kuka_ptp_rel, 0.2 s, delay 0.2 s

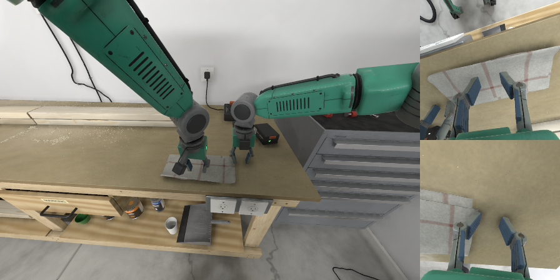R joints 109 14 63 87 -71 -73 -114, 528 -86 894, 0 -6 -100, 0 -100 6, 37. L joints 147 -11 28 112 -26 -27 47, 450 73 923, 18 -1 -98, 7 100 0, 38. Torso joints 262. Base. Camera 130 6 1281, 80 6 -60, 7 -100 0

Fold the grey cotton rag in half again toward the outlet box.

R: PTP_REL {A1 -0.07, A2 -0.08, A3 -0.02, A4 -0.35, A5 0.05, A6 -0.04, A7 -0.26}
R: GRIP(36.3)
